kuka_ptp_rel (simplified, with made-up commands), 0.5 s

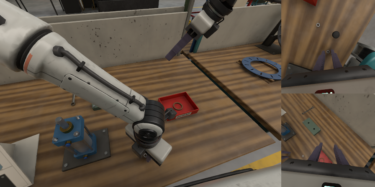R joints 123 57 -109 99 -69 67 -6, 539 -226 259, 35 35 -87, 70 -71 0, 50. L joints 117 -11 -121 112 107 -48 56, 261 -57 25, -1 0 -100, -81 -59 0, 26. Torso joints 365. Base. Camera 147 -16 493, 66 -14 -74, -20 -98 0

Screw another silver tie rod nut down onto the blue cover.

R: PTP_REL {A1 -0.06, A2 0.01, A3 -0.03, A4 0.02, A5 -0.04, A6 -0.07, A7 0.00}
L: PTP_REL {A1 -3.58, A2 0.42, A3 0.21, A4 -0.47, A5 -4.25, A6 -1.92, A7 1.51}
